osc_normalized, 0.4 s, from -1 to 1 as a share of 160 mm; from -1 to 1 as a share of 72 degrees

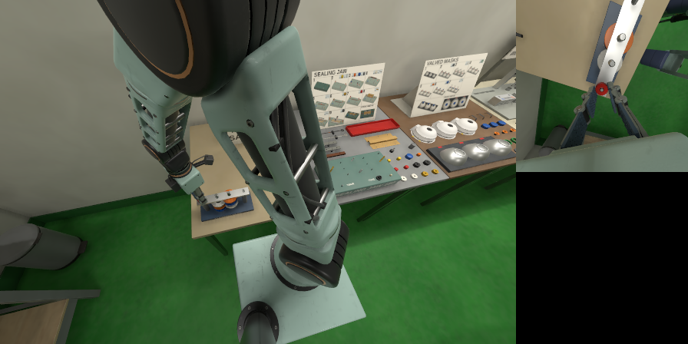R 303 264 131, -1 0 -100, -82 -57 1, 26. Base. Camera -11 119 704, 54 -13 -83, -23 -97 0

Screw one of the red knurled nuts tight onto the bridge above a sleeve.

[0.002, 0.001, -0.001, -0.006, -0.004, -0.651, 0.77, 0.000, 0.000, 0.000]
